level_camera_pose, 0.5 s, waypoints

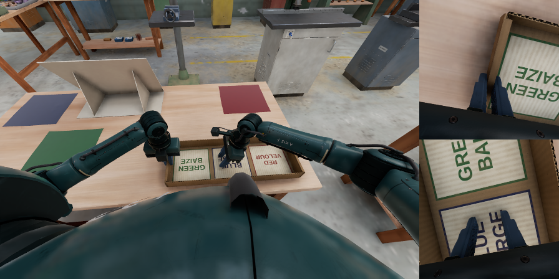R 50 547 327, -35 94 -2, -7 -1 100, 36. L -158 531 309, -1 100 1, 100 1 7, 8. Base. Head 10 52. Camera 564, 0 79 62, 100 0 0
R512637332465594498493499600036 L461633327499600501600501507008 B500500500 E500500

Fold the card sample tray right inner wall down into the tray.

R513639332465594498493500600036 L461635327500600500600500507006 E499500
